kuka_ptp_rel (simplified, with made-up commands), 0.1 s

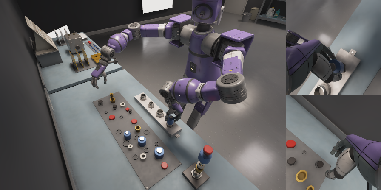R joints 97 55 -96 81 75 -45 23, 591 -301 162, -1 0 -100, 99 17 -1, 50, tips 15 14 124, 24 80 126, 7 80 125, -10 40 66. L joints 103 39 -117 112 94 -76 -133, 348 151 76, 30 -14 -94, 87 -38 33, 38, tips 19 -19 124, 23 -73 125, 5 -71 125, -10 -44 55. Torso joints 517. Base. Camera 814 573 789, -41 -64 -65, -83 55 -2

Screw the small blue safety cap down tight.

R: PTP_REL {A1 -0.01, A2 -0.04, A3 0.00, A4 -0.05, A5 0.01, A6 0.00, A7 -0.01}
R: GRIP(50.0)
L: PTP_REL {A1 0.15, A2 -0.13, A3 -0.28, A4 0.43, A5 -0.99, A6 -0.67, A7 -4.18}
L: GRIP(23.1)
